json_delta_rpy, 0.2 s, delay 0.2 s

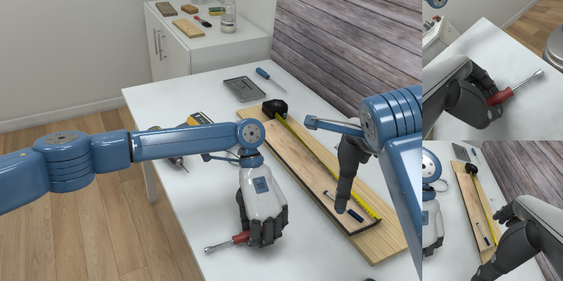R 713 -449 271, 0 0 -100, 100 0 0, 136, tips 21 -15 175, 30 148 177, 6 149 178, -18 150 173, -40 147 146. L 681 -266 20, -4 1 -100, 75 66 -2, 23, tips 23 -46 175, 30 -90 178, 6 -90 177, -17 -90 172, -40 -89 155. Camera 130 -368 787, 72 28 -63, 37 -93 0

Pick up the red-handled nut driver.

{"right": {"position": {"x": -0.1, "y": -0.1, "z": 0.0}}, "left": {"position": {"x": 0.8, "y": -0.6, "z": 8.1}, "grip": 0.06}}
